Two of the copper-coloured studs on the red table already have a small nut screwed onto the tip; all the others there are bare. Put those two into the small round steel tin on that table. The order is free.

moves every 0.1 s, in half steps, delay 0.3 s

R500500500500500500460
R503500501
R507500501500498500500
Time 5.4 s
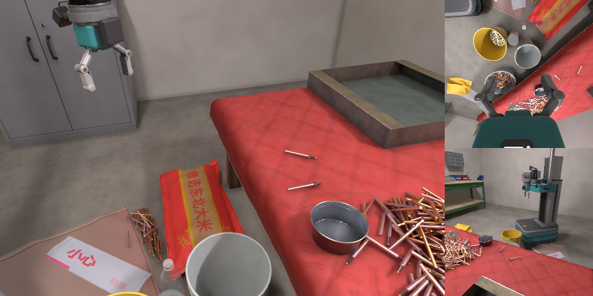C535 R448549371500600500553500585070e426500361

R516500501500496500500
R526500503500494500500
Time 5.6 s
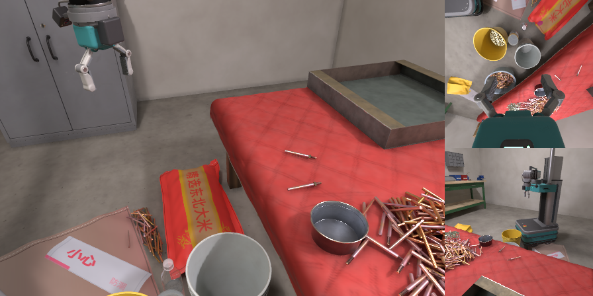C535 R448549371500600500553500585069e426500361

R535500508500492500500
R545500510500490500500
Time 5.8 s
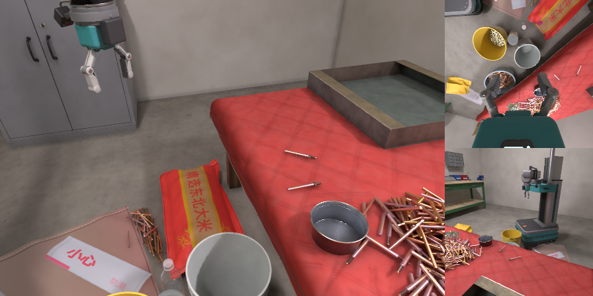C535 R449549371500600500552500586056e426500361

R552500511500488500500
R556500515500486500500
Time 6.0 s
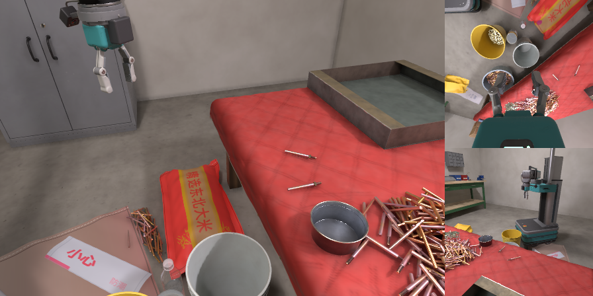C535 R452549371500600500550500586043e429500361

R561500517500486500500
R568500518500484500500
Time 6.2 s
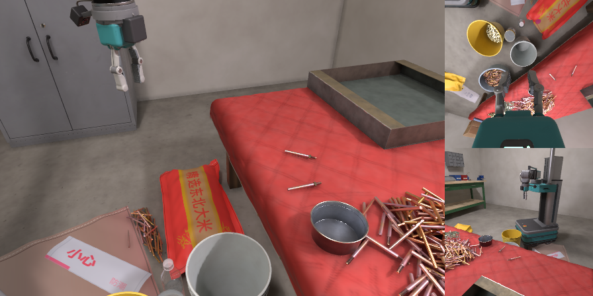C535 R457549372500600500547500588030e434500362

R573500519500482500500
R577500517500482500500
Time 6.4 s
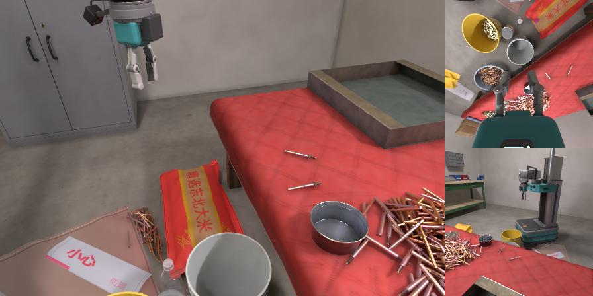C535 R465549374500600500541500591030e440500364

R581500517500482500500
R585500520501482497500
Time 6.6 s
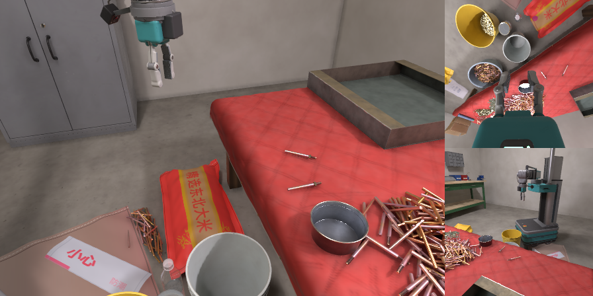C535 R472549376500600500535500594030e448500366

R585500521501480497500
R586500519500480500500
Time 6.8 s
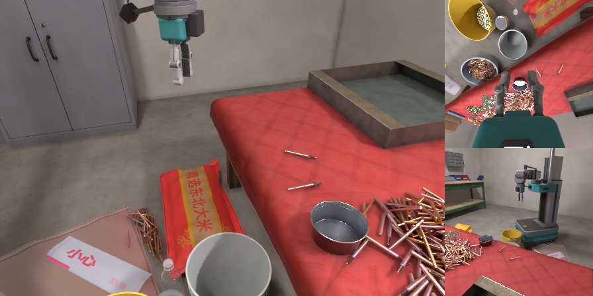C535 R479549378499600500530500595030e456500368

R586500517500480500500
R586500514500480500500
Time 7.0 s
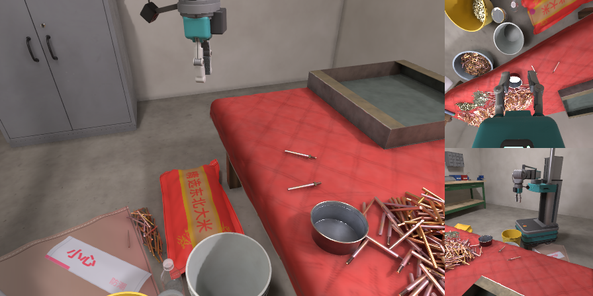C535 R491549380500600500521500598030e465500370

R584500513500482500500
R583500516500482500500
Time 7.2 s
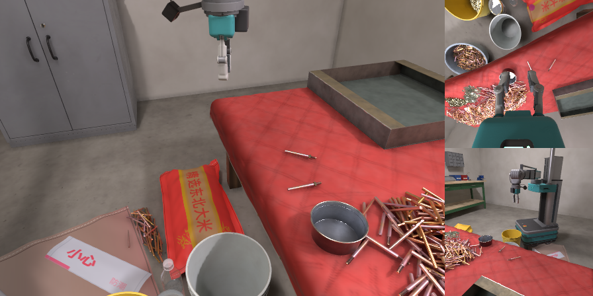C535 R498549382500600500515500599030e475500372

R577500519499482498500
R575500518499482498500
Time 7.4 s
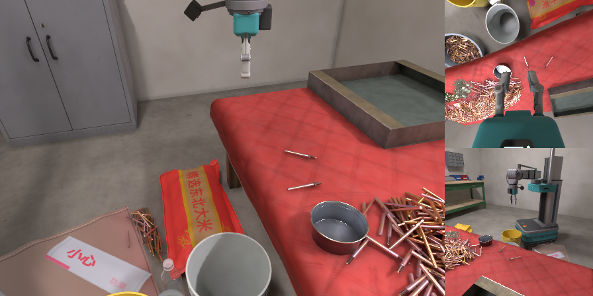C535 R510549384500600500506500600030e484500374

R567500515500484500500
R542500509
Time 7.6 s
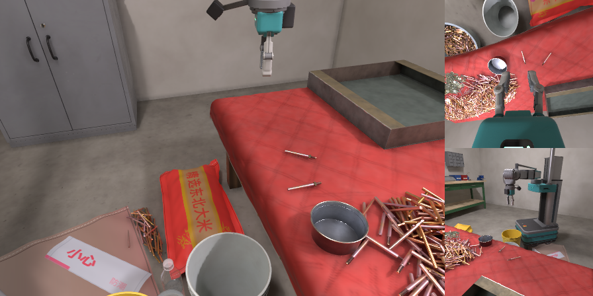C535 R517549385499600500501500600030e494500376

hold
hold
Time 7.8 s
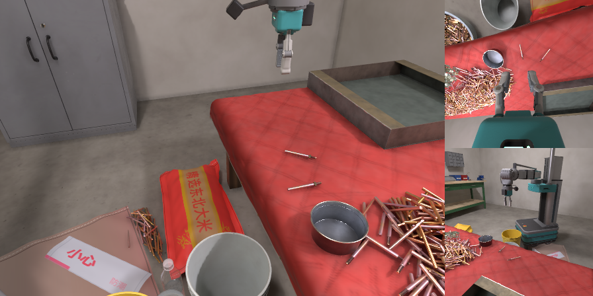C535 R528549387500600500492500600030e502500378

hold
hold
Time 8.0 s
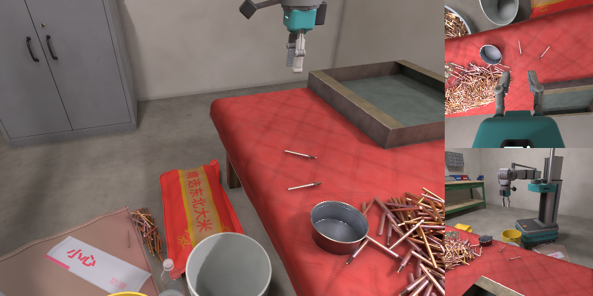C535 R531549388499600500490500599030e508500379

R500500500
R500506500
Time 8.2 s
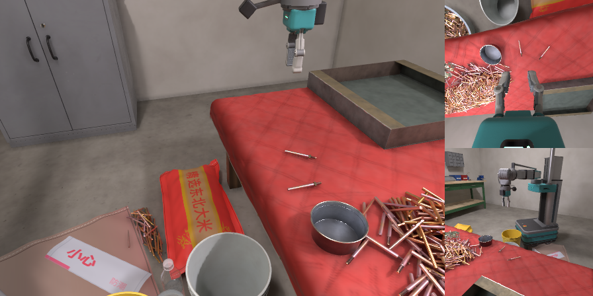C535 R531549388500600500490500600030e508500379

R500514500e499516498
R500526500e499526498
R500534500e499534498
R500544500e499540498
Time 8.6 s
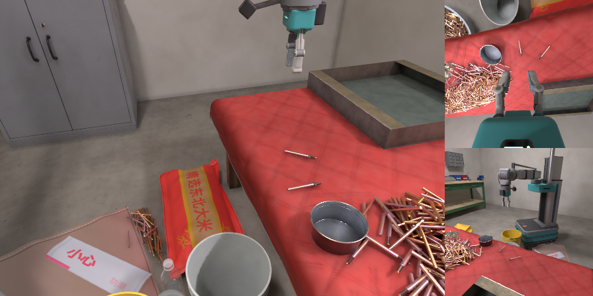C535 R531550388500600500490500600030e507501379

R500550500e499542498
R500556500e499544498
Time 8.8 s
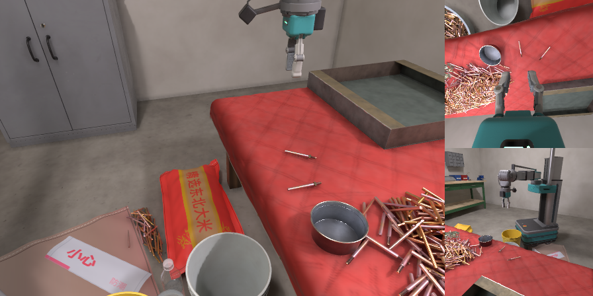C535 R531552388500600500490500600030e507504379

R500556500e500544500
R500558500e500544500
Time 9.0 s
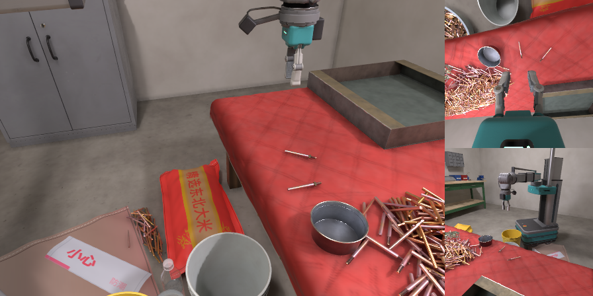C535 R531557388500600500490500600030e507508379

R500556500e500542500
R500556500e499542498
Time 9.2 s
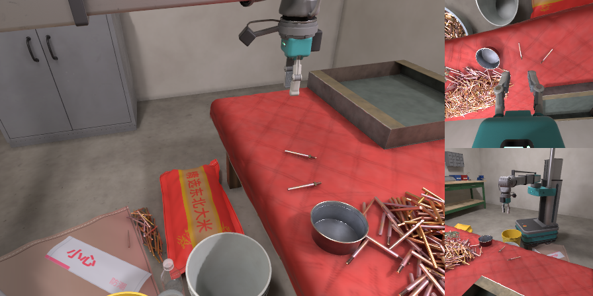C535 R531562388500600500490500600030e507513379

R500554500e499542498
R500558500e499544498
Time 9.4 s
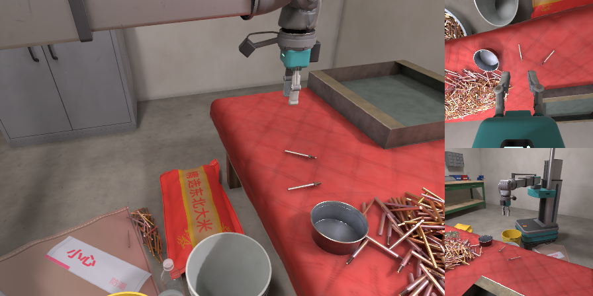C535 R531567388500600500490500600030e507518379

R500556500e499542498
R500556500e497542499
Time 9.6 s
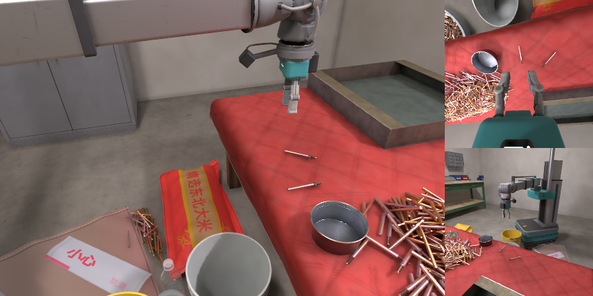C535 R531571388500600500490500600030e507523379

R500556500e497544499
R500556500e497544499
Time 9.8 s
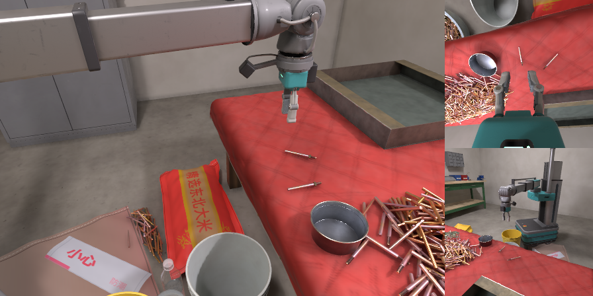C535 R531577388500600500490500600030e507528379

R500556500e497542499
R500556500e497542499
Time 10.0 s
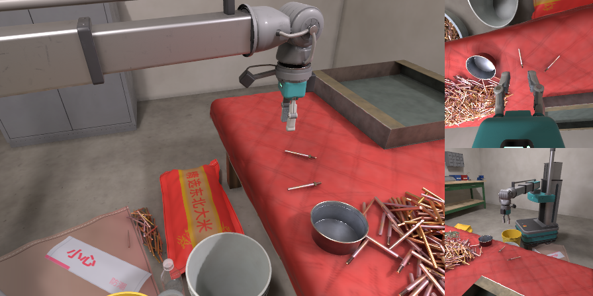C535 R531582388500600500490500600030e507533379

R500554500e497542499
R500556500e497542499
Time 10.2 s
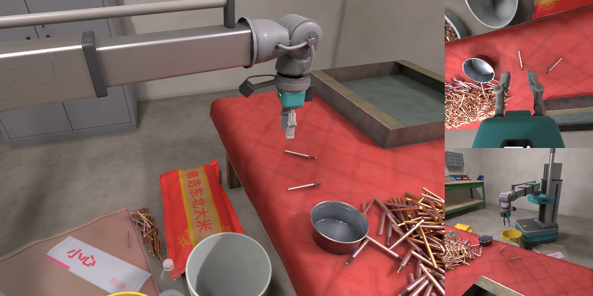C535 R531587388500600500490500600030e507538379

R500554500e497542499
R500552500e497542499
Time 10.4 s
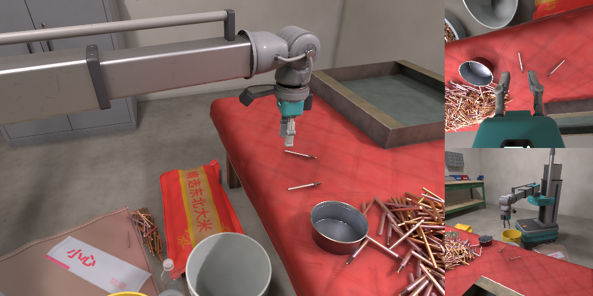C535 R531592388500600500490500600030e507543379

R498544501e497542499
R498534501e497534499
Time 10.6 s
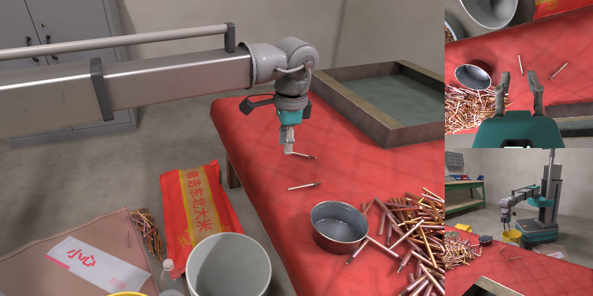C535 R531597388500600500490500600030e508548379

R500518500e499518498
hold
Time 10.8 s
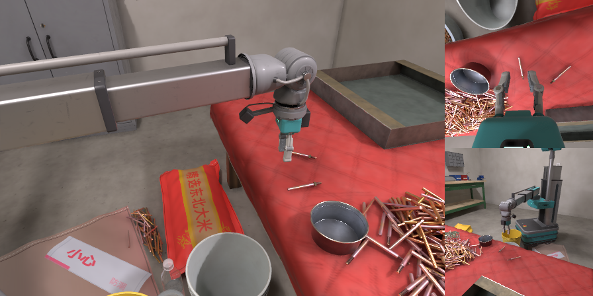C535 R531602388500600500490500600030e508553379

hold
hold
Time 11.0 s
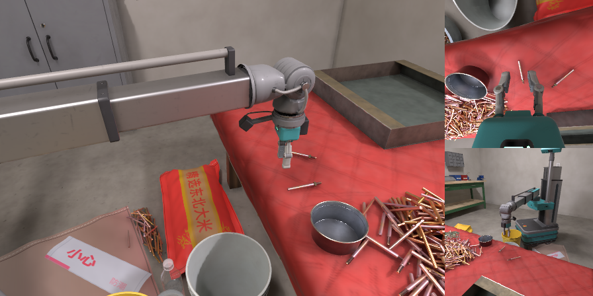C535 R531606388500600500490500600030e507557379

hold
R507500501500498500500
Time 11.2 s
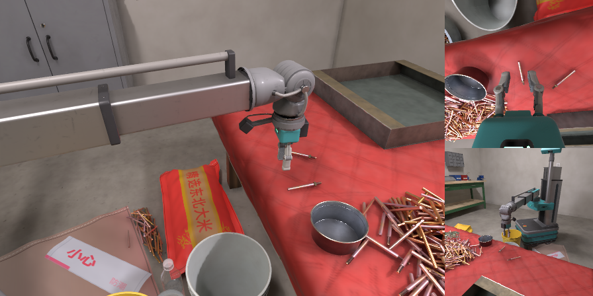C535 R531607388500600500490500600030e507558379

R514500502500496500500
R522500505500494500500
R529500506500492500500
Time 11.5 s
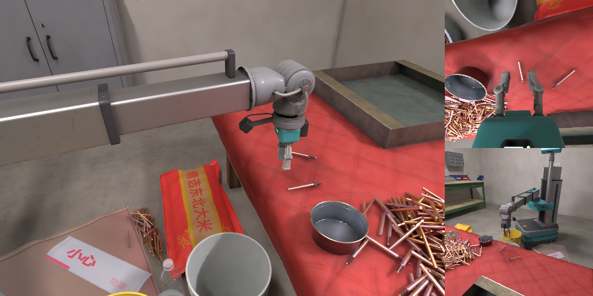C535 R531607388500600500490500600030e507558379

R537500507500492500500
R541500507500492500500
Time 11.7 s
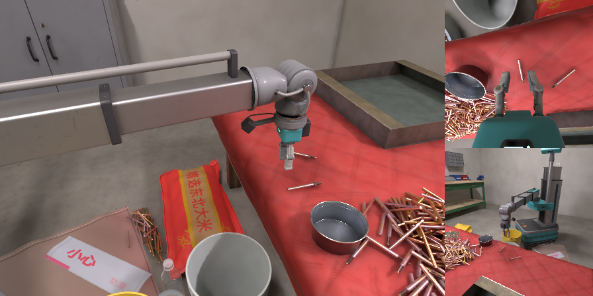C535 R532607388500600500489500599030e509558379

R539500508500492500500
R534500506502492499500
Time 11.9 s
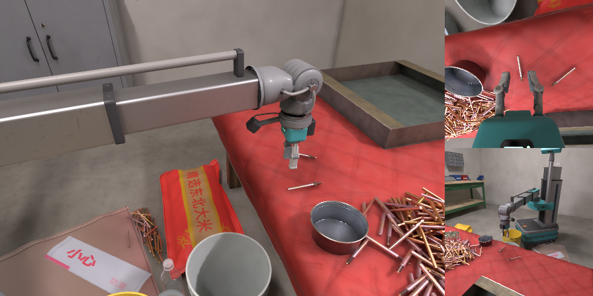C535 R536607389500600500486500599030e512558380

R522500505502494499500
R515500504500496500500
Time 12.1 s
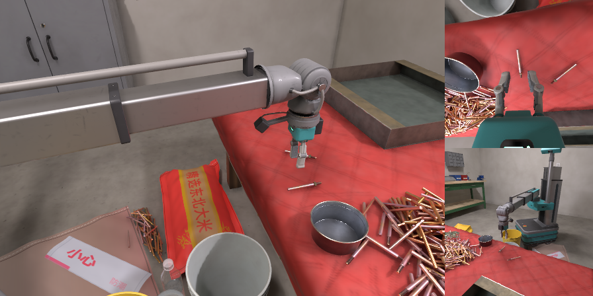C535 R540607389500600500483500598030e517558381

hold
hold
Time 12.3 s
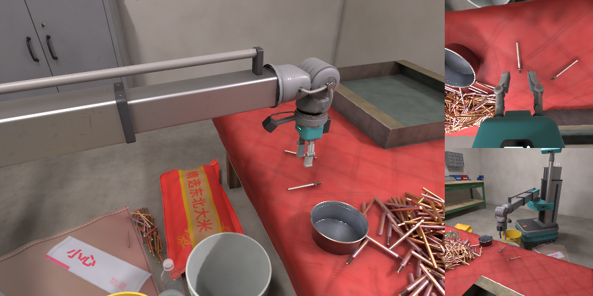C535 R543607390500600500480500598030e521558382

hold
R500504500
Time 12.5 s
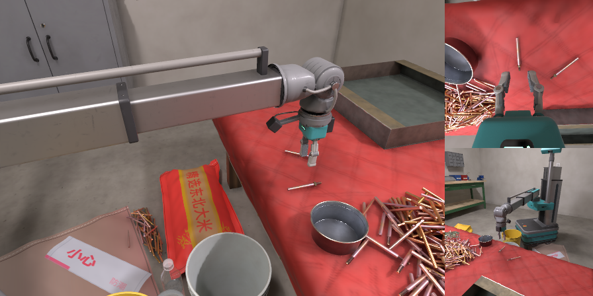C535 R545607390500600500478499598030e522558382

R500516500e500518500
R500534500e500532500
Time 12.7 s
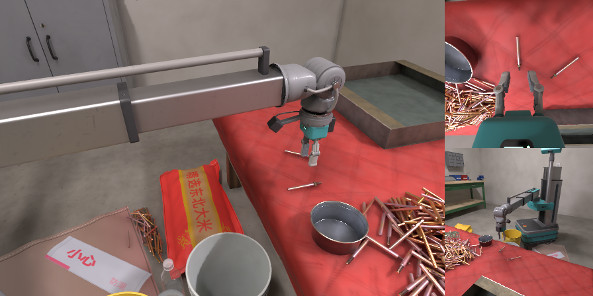C535 R546607391500600500478500597030e523558382

R500548500e500542500
R500554500e500544500
